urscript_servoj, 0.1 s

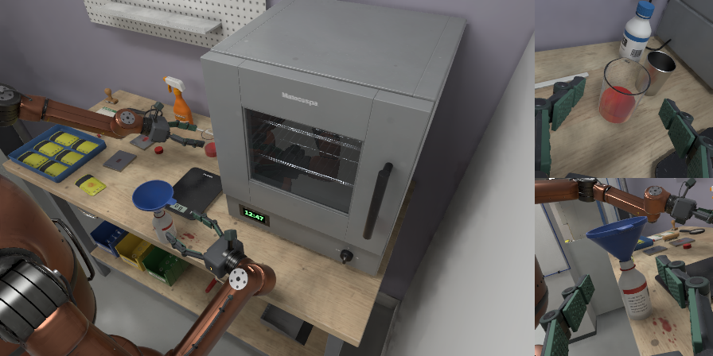R joints -1 18 31 119 116 -98 -55, 407 -240 148, 18 98 0, 98 -18 0, 86. L joints 82 45 -105 75 -22 -6 -55, 806 30 103, 68 -54 -50, -62 -79 0, 100. Torso joints 456. Camera -11 -759 933, 62 36 -70, 48 -88 -3
servoj([-0.0094, 0.3204, 0.5406, 2.0798, 2.0300, -1.7045, -0.9554]) # right
rq_move(97) # right
servoj([1.4314, 0.7785, -1.8241, 1.3095, -0.3886, -0.1020, -0.9629]) # left
rq_move(71) # left
set_torso([0.456])

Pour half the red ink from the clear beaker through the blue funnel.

servoj([1.3544, 0.6662, -1.7487, 1.1318, -0.4051, -0.0460, -1.0042]) # left
rq_move(81) # left
